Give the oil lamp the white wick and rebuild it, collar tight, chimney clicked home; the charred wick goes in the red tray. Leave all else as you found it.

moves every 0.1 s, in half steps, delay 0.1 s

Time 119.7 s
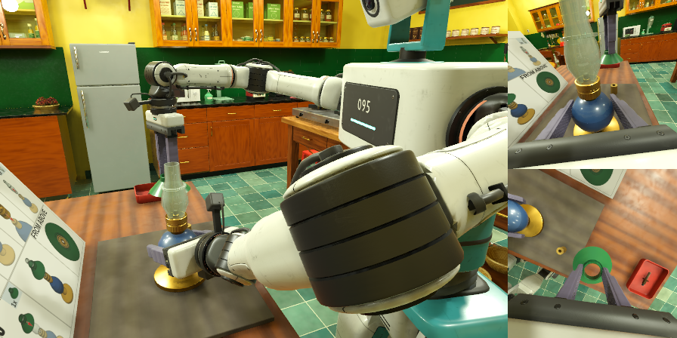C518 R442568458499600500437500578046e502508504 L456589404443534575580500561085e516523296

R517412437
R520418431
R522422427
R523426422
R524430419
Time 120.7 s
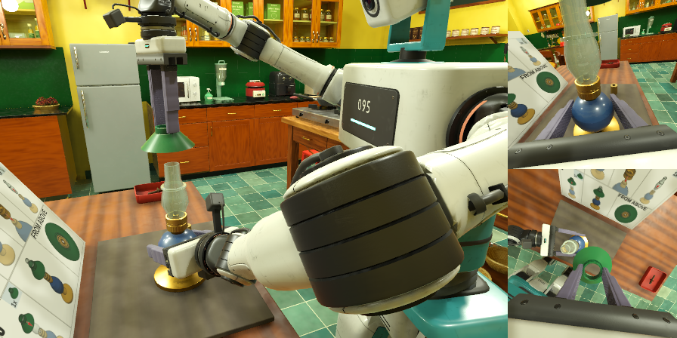C518 R455532417500600500437500578046e497486477 L456589404443534575579500561085e516523296

R526498409
R520528431
R513556457
R505576481
R501582494
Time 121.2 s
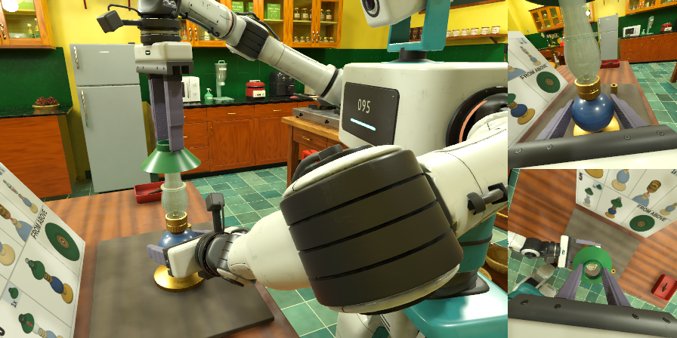C518 R460538398500600500437499578046e495486462 L456589404443534575579500561085e516523296

R498566501
R500542503
R501526502
R500518500
R500508500
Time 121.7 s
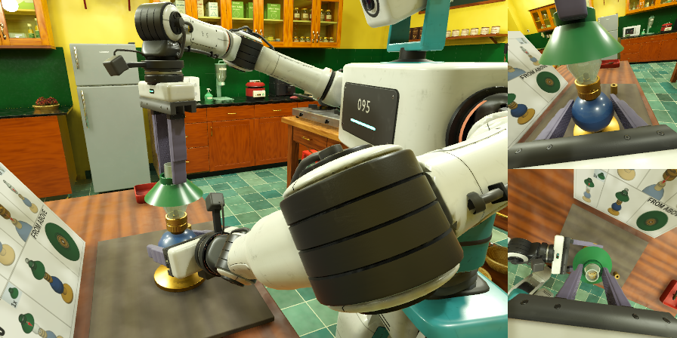C518 R460552398500600500437500578046e492493466 L456589404443534575579500561085e516523296

R500502500
hold
hold
R500502500500500500521 L500500500500500500535
hold
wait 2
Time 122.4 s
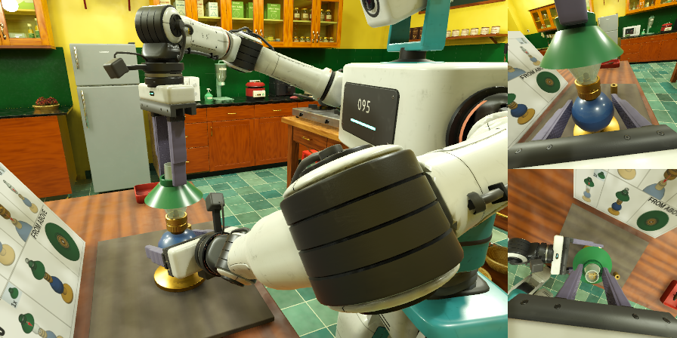C518 R460552398500600500437500578047e492493466 L456589404443534575579500561103e516523296

hold
hold
R500492500 L504496495
R500480500 L512494486
R502462499 L522488473
R502440499 L530482460
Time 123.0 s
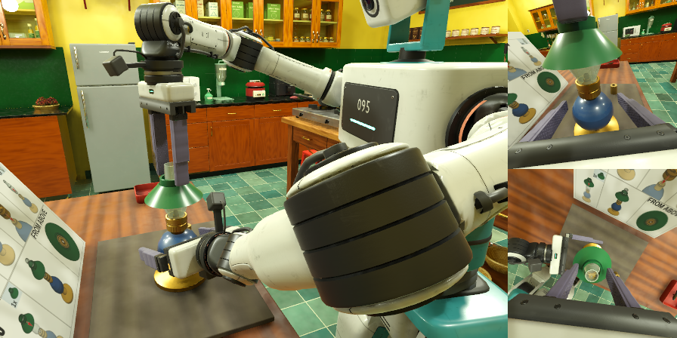C518 R460550398500600500437500578067e493491465 L457588402443534575579500561120e518522293

R504428502 L540476447
R512424509 L548472435
R531436517 L550470434e579490429
R550458529 L545472440e579496439
R562480538 L536478455e569500452
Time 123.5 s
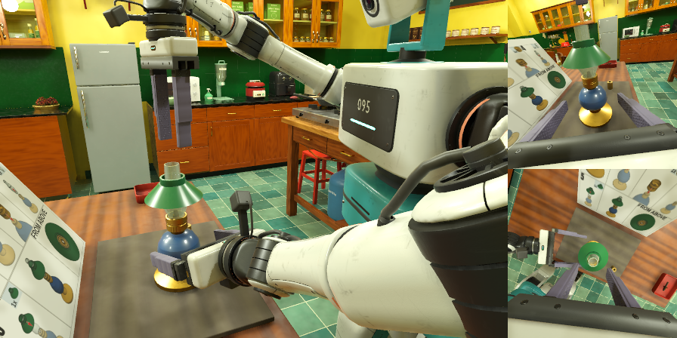C518 R464533400500600500437500578067e496485465 L468582388443534575579500561120e532518279

R563492540 L526486468e553500467
R553498533e515492546 L514492482e532502483
R538502524e512492531 L505496494e512502493
R523502513 Le502500499
R509502505
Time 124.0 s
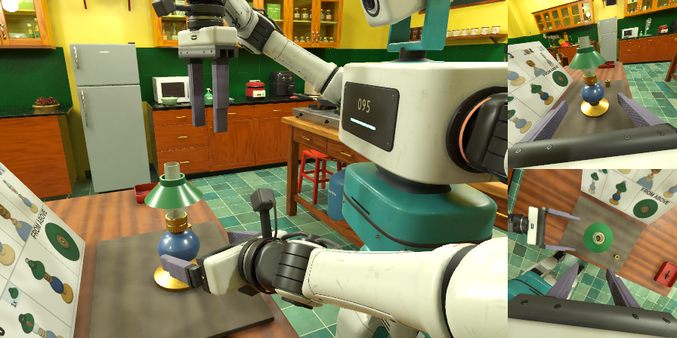C518 R479530409499600500437500578067e500481479 L474578380443534575579500561120e544518272

hold
hold
hold
hold
hold
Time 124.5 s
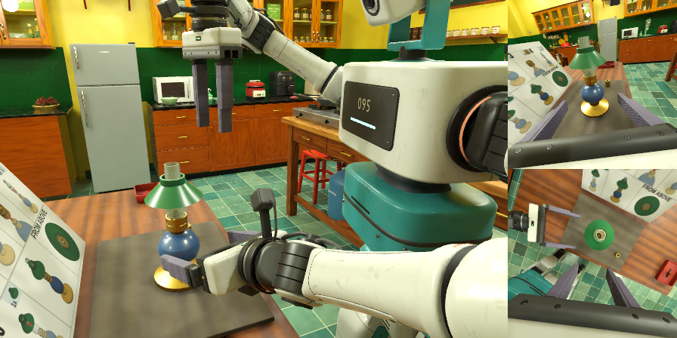C518 R479530409500600500437500578067e500481479 L474578380443534575579500561120e544518272

hold
hold
hold
hold
hold
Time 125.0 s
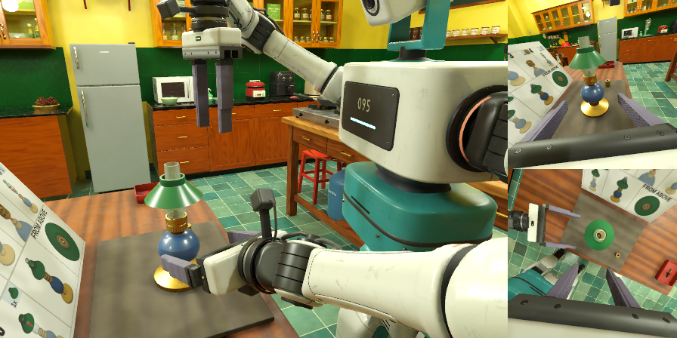C518 R479530409500600500437500578067e500481479 L474578380443534575579500561120e544518272

done
